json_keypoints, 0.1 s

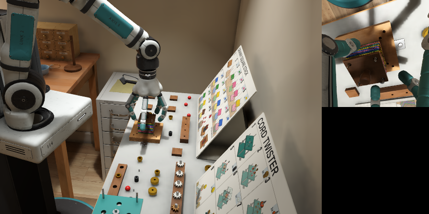R 388 220 72, 3 -5 -100, 85 53 -1, 82, tips 0 -49 147, 109 -35 133, 29 40 146, -29 40 147, -111 -36 131. Base. Camera 748 -686 658, -28 82 -49, 94 34 3
{"arm": {"points": [384.9, 226.0, 191.8, 344.5, 192.7, 72.3, 431.3, 246.8, 71.6], "thumb": [0.0, -49.2, 146.7], "index": [109.1, -35.4, 132.6], "middle": [28.7, 39.7, 146.4], "ring": [-29.1, 39.9, 146.7], "little": [-110.8, -36.1, 131.0]}, "base": [0.0, 0.0, 0.000]}

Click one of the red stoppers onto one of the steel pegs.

{"arm": {"points": [385.1, 224.8, 198.9, 344.8, 191.5, 79.4, 431.5, 245.6, 78.8], "thumb": [0.0, -49.5, 146.5], "index": [112.2, -36.4, 129.9], "middle": [28.3, 39.4, 146.3], "ring": [-29.1, 39.7, 146.7], "little": [-112.9, -37.0, 129.8]}}
